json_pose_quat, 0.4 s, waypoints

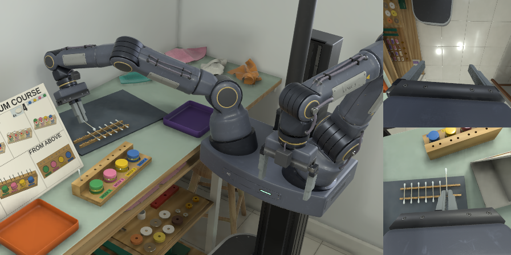R 323 -606 88, 6 57 -82, 100 -9 1, 4. L 396 203 264, 0 0 -100, 0 100 0, 110. Base. Camera 1292 570 977, -69 -50 -52, -61 79 5
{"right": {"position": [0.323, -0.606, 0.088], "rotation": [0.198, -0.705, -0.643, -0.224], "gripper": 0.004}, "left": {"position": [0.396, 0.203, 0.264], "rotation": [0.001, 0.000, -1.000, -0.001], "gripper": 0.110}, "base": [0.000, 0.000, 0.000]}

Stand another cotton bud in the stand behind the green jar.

{"right": {"position": [0.330, -0.536, 0.108], "rotation": [0.053, -0.713, -0.694, -0.085], "gripper": 0.000}}
